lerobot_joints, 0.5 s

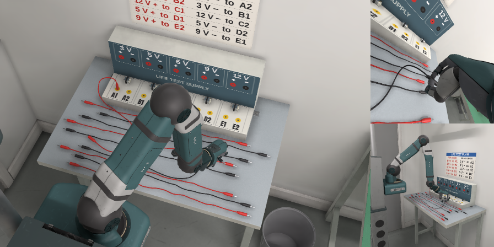R joints 27 40 135 -43 -8, 475 -201 88, 13 -16 -98, 92 -35 18, 0, tips 18 36 105, 19 56 107, 7 45 62. Torso joints 706. Base. Camera -316 -374 1517, 52 20 -83, 36 -93 0
{"j1.pos": 27.1, "j2.pos": 40.4, "j3.pos": 135.2, "j4.pos": -43.2, "j5.pos": -7.9, "grip.pos": 0, "thumb_x.pos": 18.3, "thumb_y.pos": 36.4, "thumb_z.pos": 105.3, "index_x.pos": 18.6, "index_y.pos": 56.0, "index_z.pos": 107.5, "middle_x.pos": 6.6, "middle_y.pos": 45.5, "middle_z.pos": 62.4, "t1.pos": 706.0, "forward.pos": 0.0, "left.pos": 0.0, "turn_left.pos": 0.0}

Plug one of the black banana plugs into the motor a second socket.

{"j1.pos": 12.8, "j2.pos": 40.8, "j3.pos": 141.9, "j4.pos": -56.9, "j5.pos": 7.1, "grip.pos": 1, "thumb_x.pos": 19.3, "thumb_y.pos": 51.4, "thumb_z.pos": 97.3, "index_x.pos": 21.6, "index_y.pos": 41.0, "index_z.pos": 97.5, "middle_x.pos": 6.6, "middle_y.pos": 45.6, "middle_z.pos": 62.4, "t1.pos": 706.0, "forward.pos": 0.0, "left.pos": 0.0, "turn_left.pos": 0.0}
